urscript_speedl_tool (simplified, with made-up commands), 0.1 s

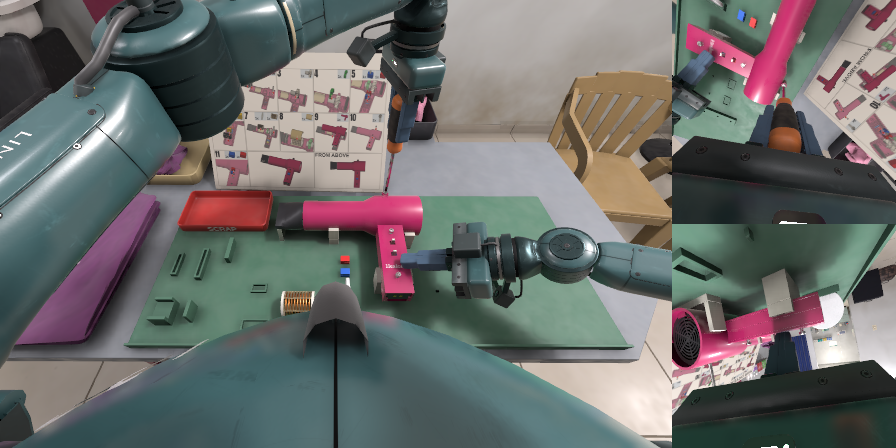R 124 415 250, -86 46 24, -27 0 -96, 0. L 106 274 424, 0 100 0, -24 0 97, 29. Base. Head 0 52. Camera 508, 0 78 62, 100 0 0

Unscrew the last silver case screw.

right: speedl(in_tool([0.000, 0.000, 0.000, 0.00, 0.00, 0.00]), a=5)
right: rq_move(255)
left: speedl(in_tool([0.006, -0.005, -0.001, 0.08, 0.02, 2.17]), a=5)
left: rq_move(255)
set_base([0.000, 0.000, 0.00])
set_head([0.00, 0.00])
